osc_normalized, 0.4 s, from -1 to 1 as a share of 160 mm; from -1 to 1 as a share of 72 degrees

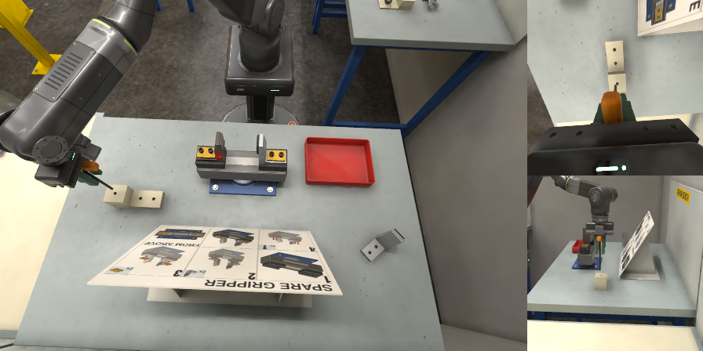R 607 -384 165, 0 0 -100, 100 -2 0, 17. Camera 830 10 719, -39 1 -92, -1 100 2

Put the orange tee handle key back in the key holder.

[0.032, -0.007, -0.107, 0.000, 0.000, 0.000, 1.00]
